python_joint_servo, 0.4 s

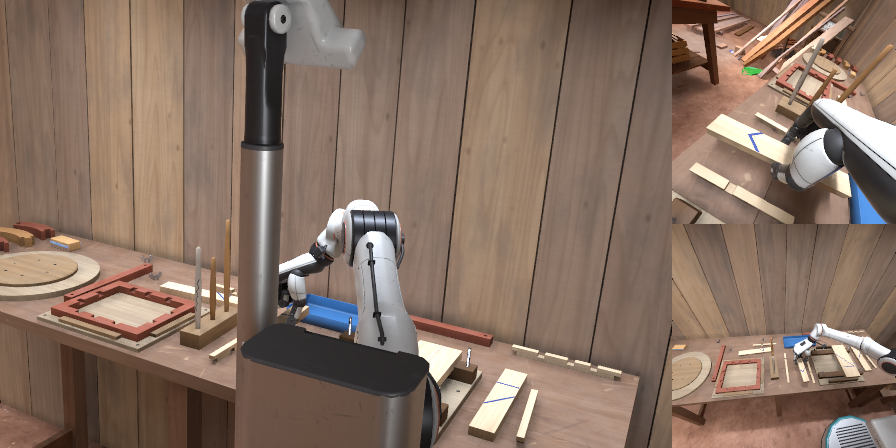R joints -29 56 53 18 82 -96, 600 481 85, -24 -1 -97, -4 100 -1, 18, tips 21 40 176, 21 97 178, 9 62 90, -14 59 81, -31 59 73. Torso joints 530. Base. Camera -799 -269 790, 88 38 -27, 41 -91 6
arm.servo_j([-0.510, 0.985, 0.920, 0.314, 1.434, -1.684])
arm.gripper.move(0.018)
arm.move_thumb(0.021, 0.040, 0.176)
arm.move_index(0.021, 0.097, 0.178)
arm.move_middle(0.009, 0.062, 0.090)
arm.move_ring(-0.014, 0.059, 0.081)
arm.move_little(-0.031, 0.059, 0.073)
torso.move(0.530)
base.move(0.000, 0.000, 0.000)

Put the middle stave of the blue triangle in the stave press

arm.servo_j([-0.502, 0.804, 1.175, 0.437, 1.183, -1.485])
arm.gripper.move(0.004)
arm.move_thumb(0.024, 0.071, 0.166)
arm.move_index(0.026, 0.065, 0.167)
arm.move_middle(0.009, 0.064, 0.089)
arm.move_ring(-0.014, 0.060, 0.079)
arm.move_little(-0.031, 0.060, 0.072)
